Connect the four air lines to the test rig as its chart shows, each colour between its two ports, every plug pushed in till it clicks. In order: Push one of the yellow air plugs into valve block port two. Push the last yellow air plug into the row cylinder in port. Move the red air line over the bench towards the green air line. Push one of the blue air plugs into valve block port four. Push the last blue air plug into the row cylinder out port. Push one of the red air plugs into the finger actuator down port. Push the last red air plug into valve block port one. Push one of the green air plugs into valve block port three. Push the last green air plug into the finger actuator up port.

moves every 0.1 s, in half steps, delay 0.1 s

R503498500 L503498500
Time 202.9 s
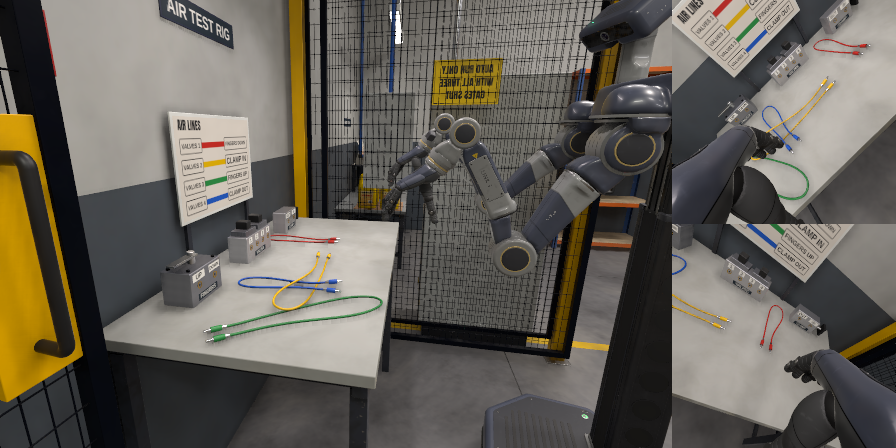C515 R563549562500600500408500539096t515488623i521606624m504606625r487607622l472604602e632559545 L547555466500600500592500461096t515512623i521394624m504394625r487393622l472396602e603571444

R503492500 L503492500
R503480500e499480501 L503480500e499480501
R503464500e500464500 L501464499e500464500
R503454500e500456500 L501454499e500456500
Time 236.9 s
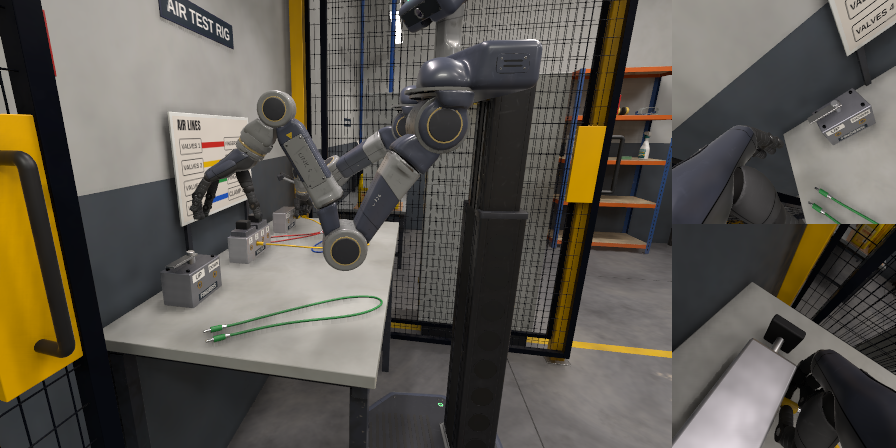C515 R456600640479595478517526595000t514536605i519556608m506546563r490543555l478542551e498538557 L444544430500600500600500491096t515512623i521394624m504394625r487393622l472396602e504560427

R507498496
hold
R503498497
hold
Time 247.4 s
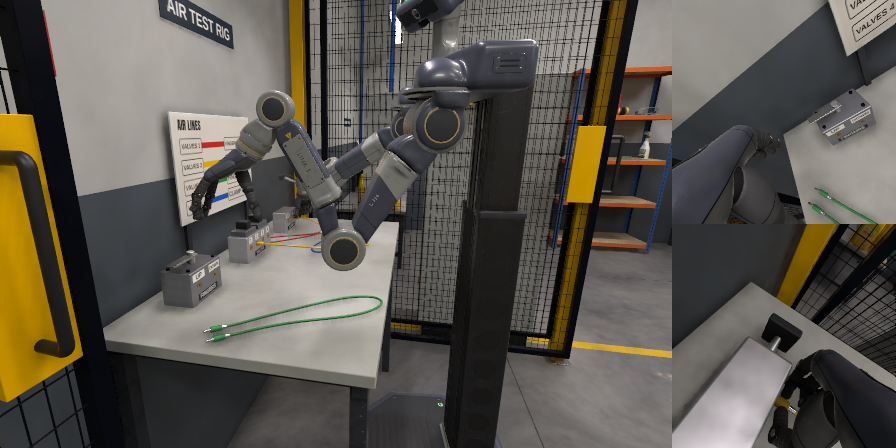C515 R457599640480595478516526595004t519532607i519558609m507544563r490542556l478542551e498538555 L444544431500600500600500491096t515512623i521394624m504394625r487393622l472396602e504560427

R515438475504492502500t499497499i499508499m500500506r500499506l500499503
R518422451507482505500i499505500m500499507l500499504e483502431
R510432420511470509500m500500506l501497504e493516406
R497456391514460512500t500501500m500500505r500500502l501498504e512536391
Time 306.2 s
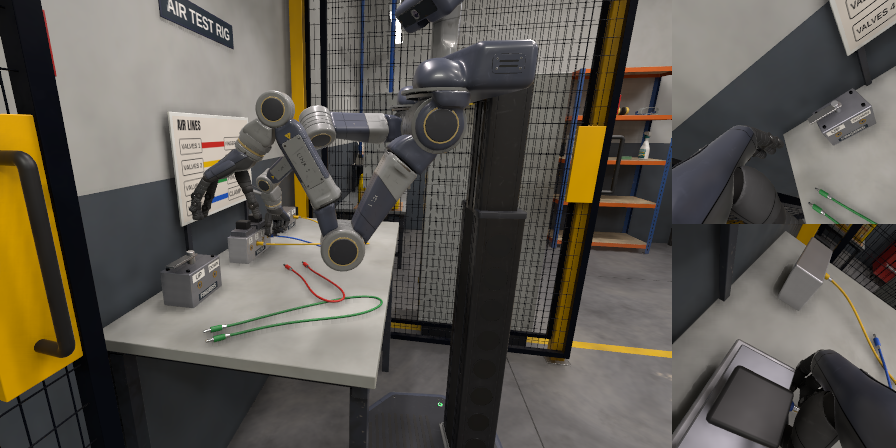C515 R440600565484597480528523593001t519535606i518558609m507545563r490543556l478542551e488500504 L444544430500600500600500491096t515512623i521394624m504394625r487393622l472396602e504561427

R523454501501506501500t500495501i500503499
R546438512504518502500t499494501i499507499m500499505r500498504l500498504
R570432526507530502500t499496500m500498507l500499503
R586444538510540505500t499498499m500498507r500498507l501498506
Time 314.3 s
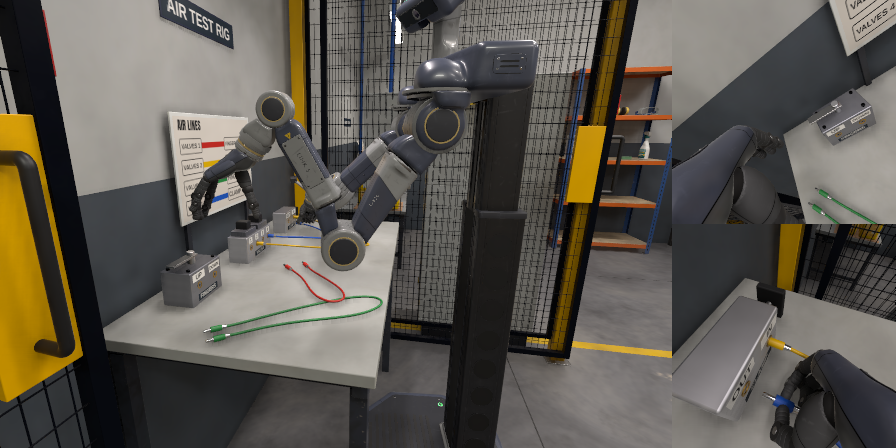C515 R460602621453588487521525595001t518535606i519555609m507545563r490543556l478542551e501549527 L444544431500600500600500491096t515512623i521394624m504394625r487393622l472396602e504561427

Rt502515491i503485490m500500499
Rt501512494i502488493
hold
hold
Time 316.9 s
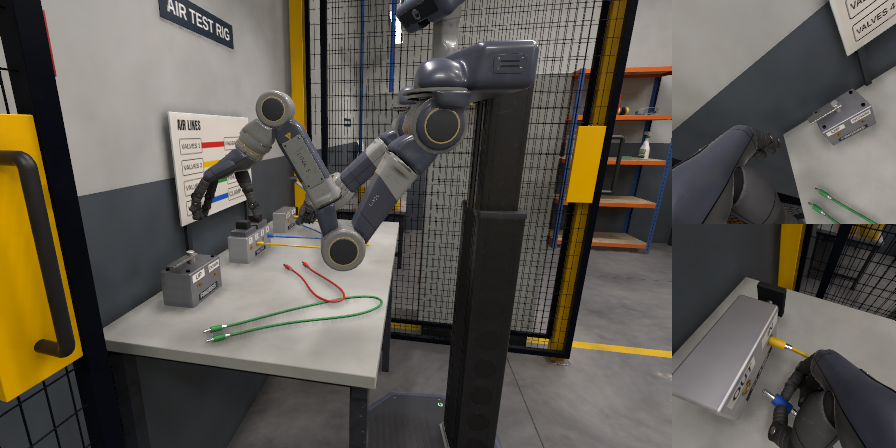C515 R460603621453587487521525595001t519534607i518555609m507545563r490543556l478542551e501549527 L444544430500600500600500491096t515512623i521394624m504394625r487393622l472396602e504561427

hold
hold
hold
hold
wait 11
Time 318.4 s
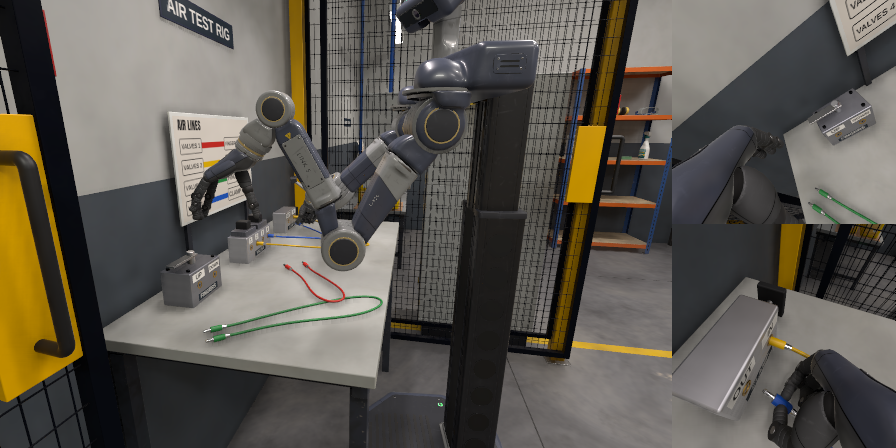C515 R460603621453587487521525595001t520534607i519555609m507545563r490543555l478542551e501549527 L444544430500600500600500491096t515512623i521394624m504394625r487393622l472396602e504561427

hold
Rt500513492
hold
hold
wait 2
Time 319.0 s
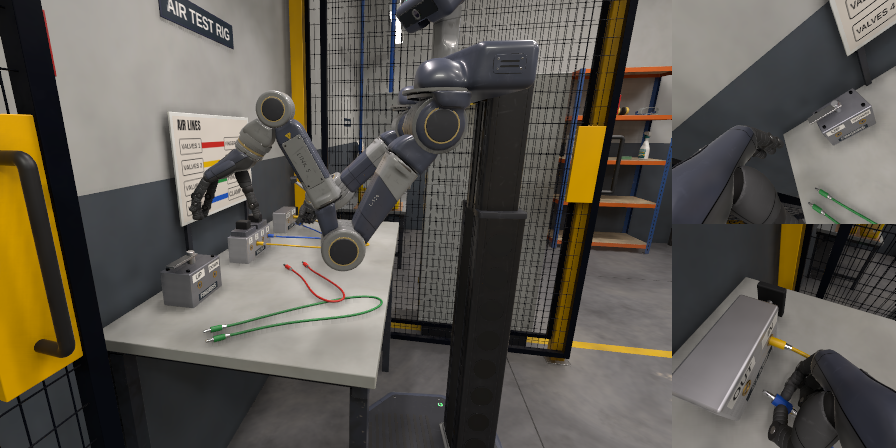C515 R460603621453587487521525595001t520534607i519555609m507545563r490543556l478542551e501549527 L444544430500600500600500491096t515512623i521394624m504394625r487393622l472396602e504561427

hold
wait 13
R494494497
R487490495
R483490496
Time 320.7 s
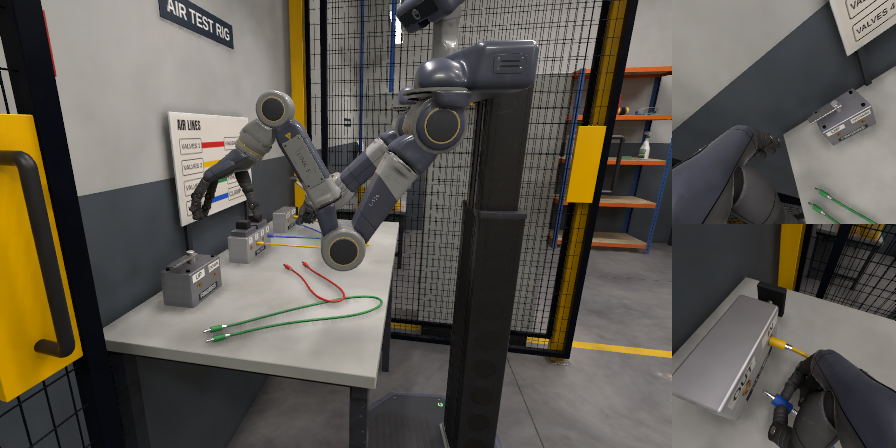C515 R459602621453587487521525595001t519534607i519555609m507545563r490543556l478542551e501548527 L444544430500600500600500491096t515512623i521394624m504394625r487393622l472396602e504561427

R483494499t499513493
R487496501
R490498501
R493498501500498497500
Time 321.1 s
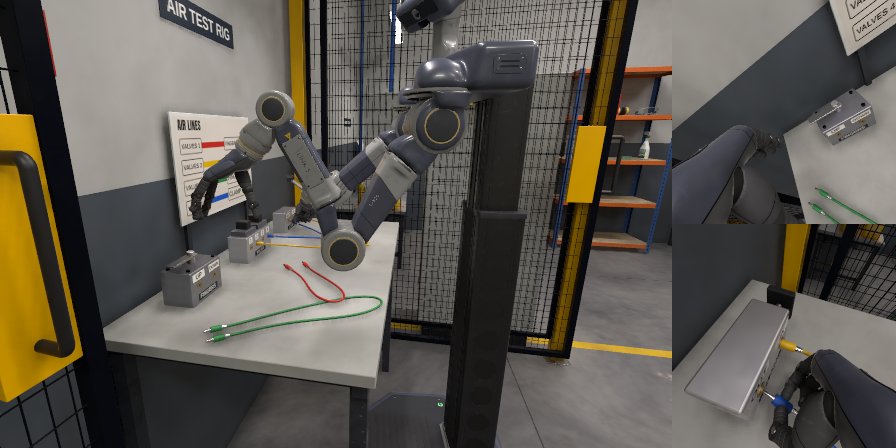C515 R455601621453587487521525595001t519534607i519555609m507545563r490543556l478542551e500547527 L444544430500600500600500491096t515512623i521394624m504394625r487393622l472396602e504561427

R497496503500494494500
R497494503498488489500
R498492504494482481500t500515491i503486491
R500490506494478479500t500514492i503487492
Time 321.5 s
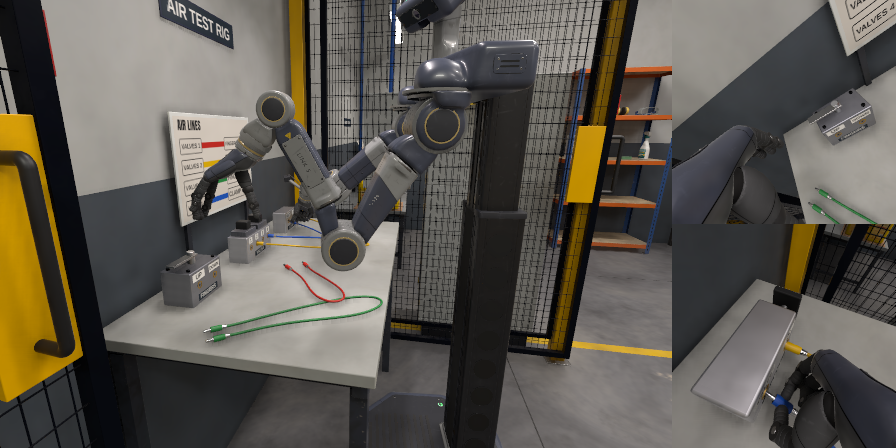C515 R454601621458589484518525595001t519534607i518556609m507545563r490543556l478542551e499546530 L444544431500600500600500491096t515512623i521394624m504394625r487393622l472396602e504561427

R500492503497480481500t500516490i503485490
R500494500498488489500t501518488i504483488
R499496499t501521486i504481486
R497496497t502523485i505479485
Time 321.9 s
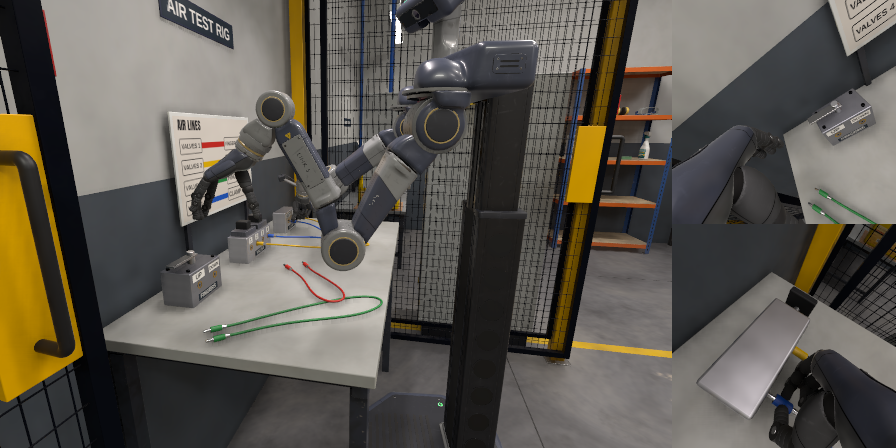C515 R455600622473593477509527596001t519534607i519556609m507545563r490543556l478542551e497543535 L444544431500600500600500491096t515512623i521394624m504394625r487393622l472396602e504561427

R496496498t502524483i506477483
R494498500i506477482
R492498500t502524482
hold
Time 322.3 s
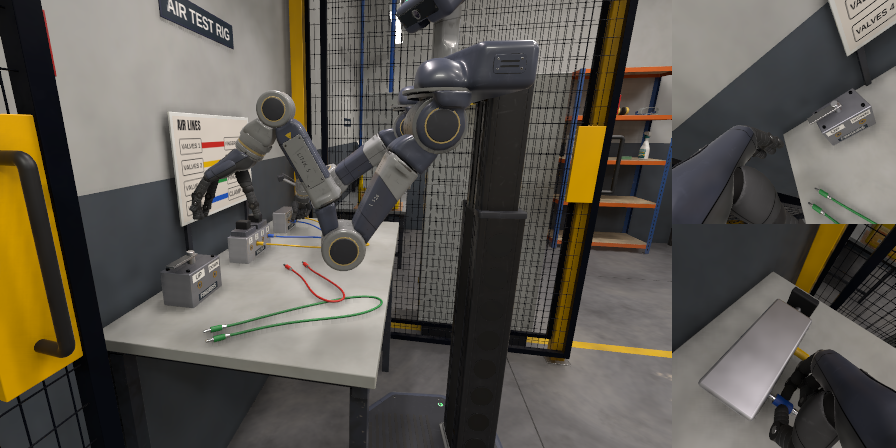C515 R454600622474593476508527596001t518535607i518556609m507545563r490543556l478542551e496543536 L444544431500600500600500491096t515512623i521394624m504394625r487393622l472396602e504561427

hold
hold
R499498499
hold
R496498498
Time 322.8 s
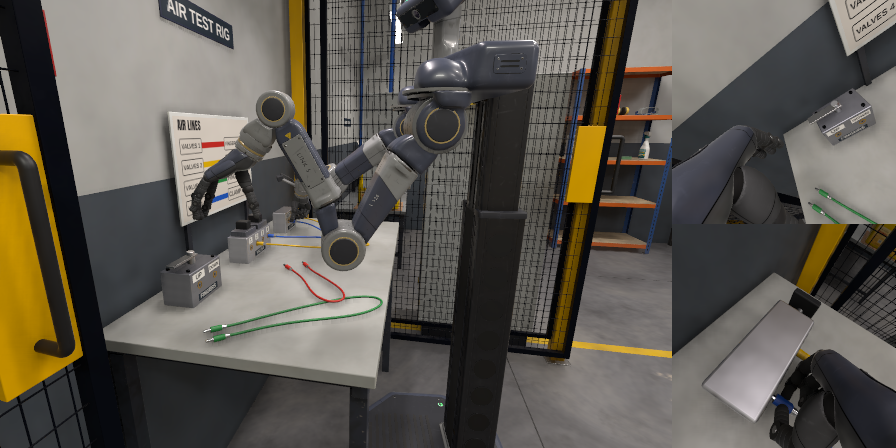C515 R454600622473593476508527596001t518535607i518556609m507545563r490543556l478542551e496542536 L444544431500600500600500491096t515512623i521394624m504394625r487393622l472396602e504561427

R492496500
R487496501
R484496501
R482496501
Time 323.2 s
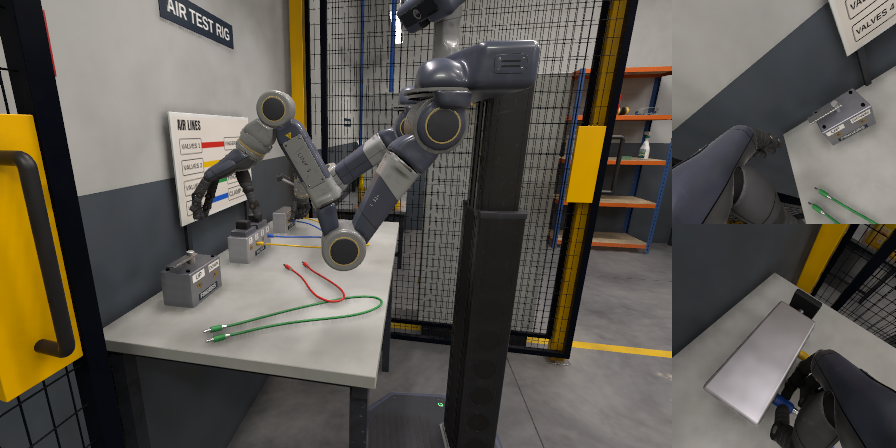C515 R453600622474593476509527596000t518535607i518556609m507545563r490543556l478542551e496542537 L444544430500600500600500491096t515512623i521394624m504394625r487393622l472396602e504561427

R482498501
R479498501
R479498501
R486498499
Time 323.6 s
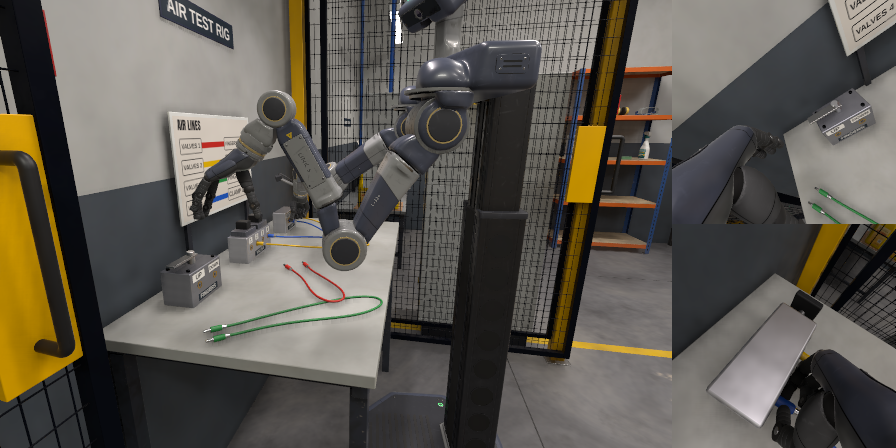C515 R452600623474594476509527596000t516535607i518556609m507545563r490543556l478542551e496541538 L444544430500600500600500491096t515512623i521394624m504394625r487393622l472396602e504561427

R496498498
R503498497
R509498495
Rt504523484i506477481
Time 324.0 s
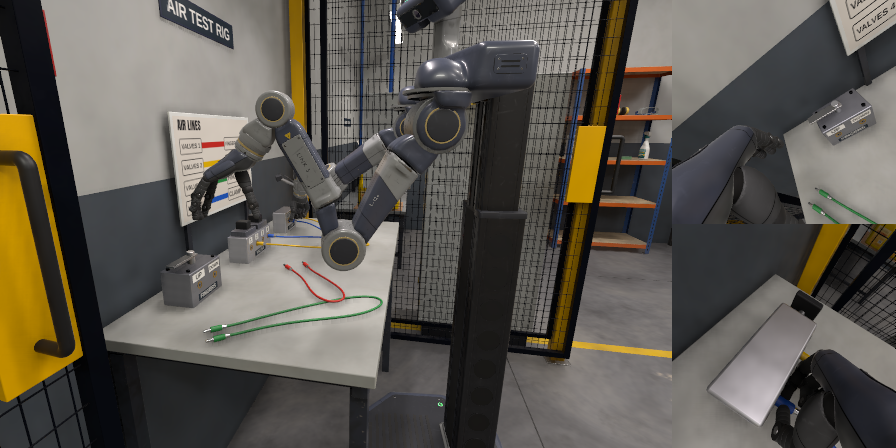C515 R452600623473593477509526596000t517535606i518556609m507545563r490543556l478542551e496542537 L443544431500600500600500491096t515512623i521394624m504394625r487393622l472396602e504560427

hold
R504498496
hold
hold
R501498499
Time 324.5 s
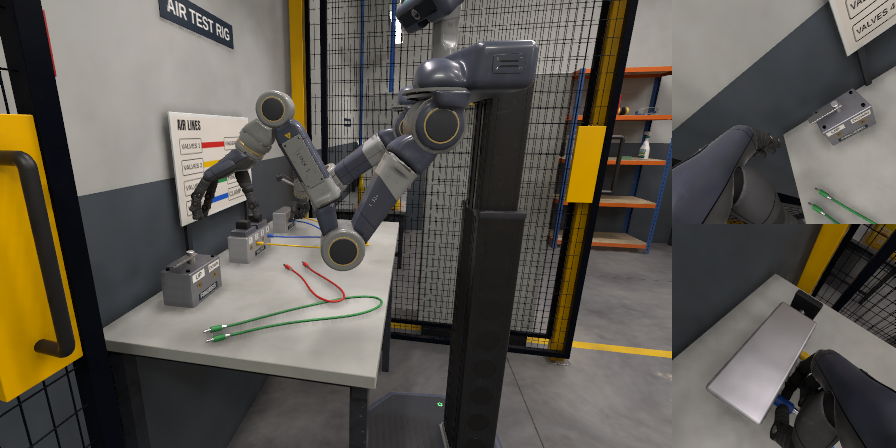C515 R452600622473593476508527596000t518535607i518556609m507545563r490543556l478542551e496542537 L444544431500600500600500491096t515512623i521394624m504394625r487393622l472396602e504561427

R499498501
R494496503
R490496504
R486496505
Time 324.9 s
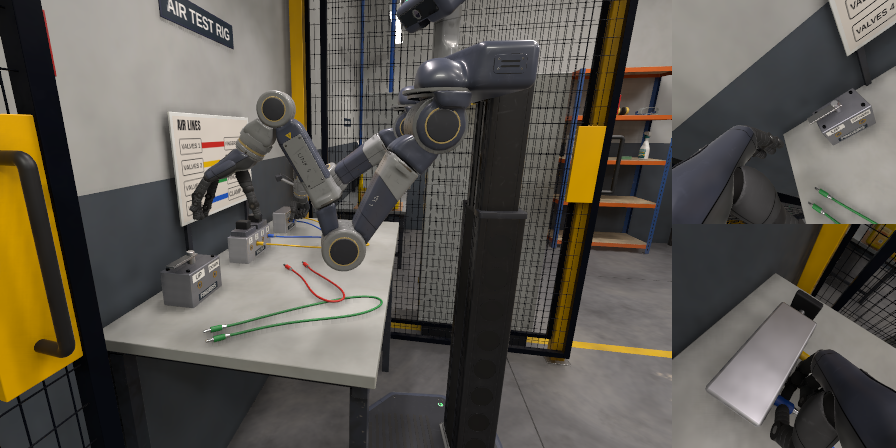C515 R452600623474593476509527596001t518535607i518556609m507545563r490543556l478542551e496542537 L444544430500600500600500491096t515512623i521394624m504394625r487393622l472396602e504561427

R483496505
R481496506
R480496505
R481496503
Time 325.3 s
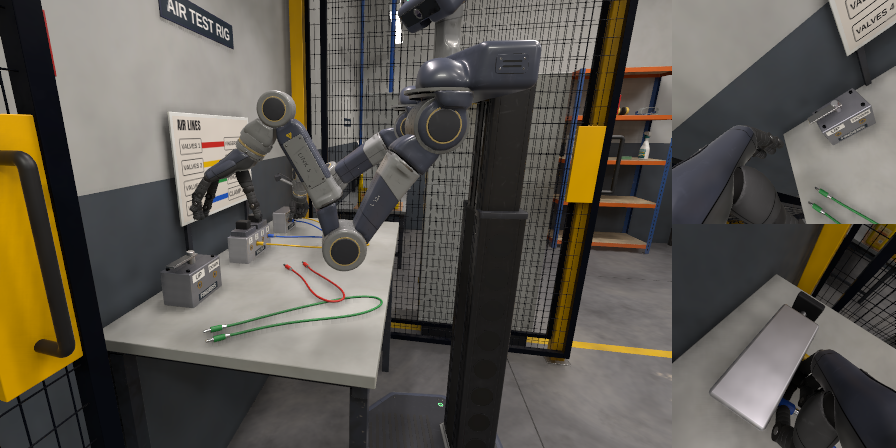C515 R451600623474594476509527596001t516535607i518556609m507545563r490543556l478542551e496541539 L444544430500600500600500491096t515512623i521394624m504394625r487393622l472396602e504561427

R482496501
R483498499
R485500498
R492498497
R500498497
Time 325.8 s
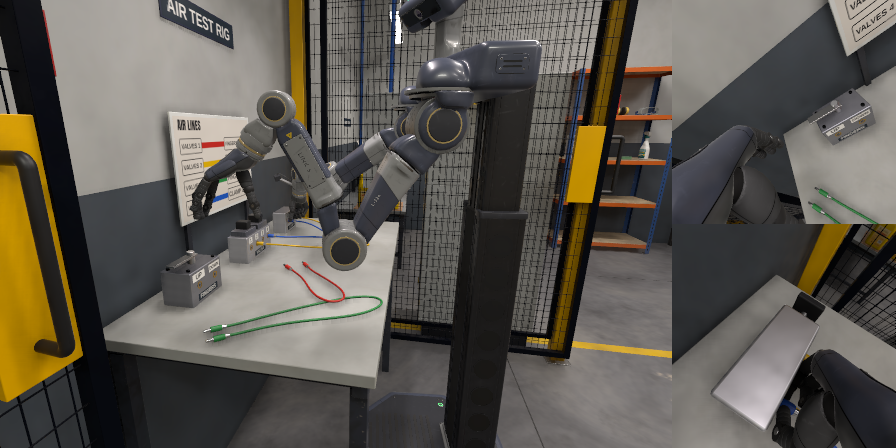C515 R451600623474594477509527596001t516535607i518556609m507545563r490543556l478542551e496541538 L444544430500600500600500491096t515512623i521394624m504394625r487393622l472396602e504560427

R507498496 L500500500
R512498495
R512498495
hold
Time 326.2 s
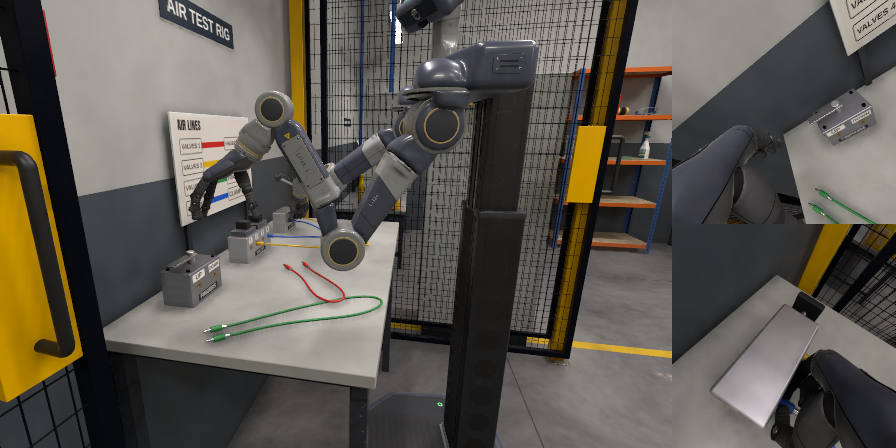C515 R451600623473593477508526596001t518535607i518556609m507545563r490543556l478542551e496542537 L443544431500600500600500491096t515512623i521394624m504394625r487393622l472396602e504561427

hold
hold
R507498496t501518489i504481487 L516504479506502500500
R506498497t500507496i501493496 L530508462513502499500e521512470
